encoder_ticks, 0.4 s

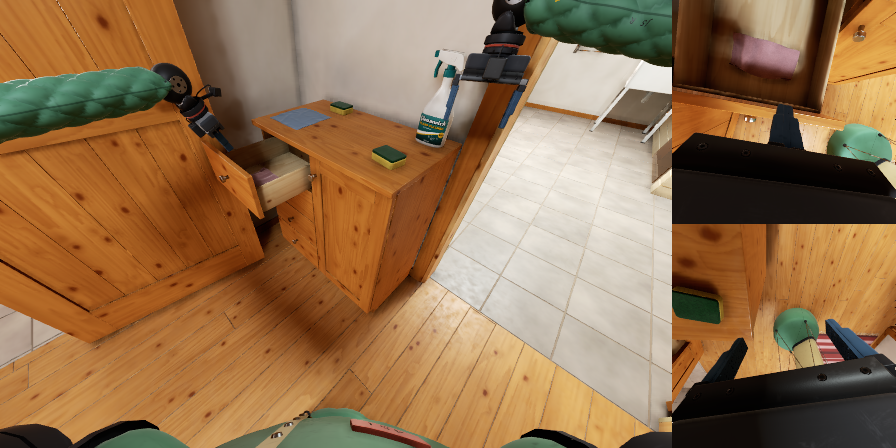R joints 116 56 -99 102 -61 103 -105, 705 -318 1029, -20 8 -98, -44 -90 2, 110. L joints 107 61 -105 98 103 -66 -11, 845 369 888, 26 -29 -92, -72 -69 1, 0. Torso joints 458. Camera 144 2 1221, 72 1 -70, 2 -100 0
3372,2682,916,3213,1349,3217,858,110,3269,2737,857,3165,3219,1293,1927,0,458

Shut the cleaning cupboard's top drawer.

3371,2681,916,3211,1348,3217,857,110,3188,2882,882,3291,3229,1514,1862,0,458
